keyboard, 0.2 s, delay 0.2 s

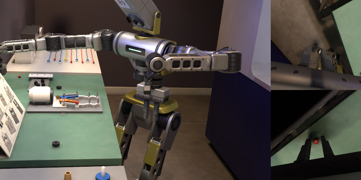R -665 633 1695, 0 100 0, 26 1 96, 29. L 93 515 1185, 0 100 0, -86 0 51, 26. Base. Camera 1547, 2 33 94, 100 -7 0

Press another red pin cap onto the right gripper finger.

R> x22
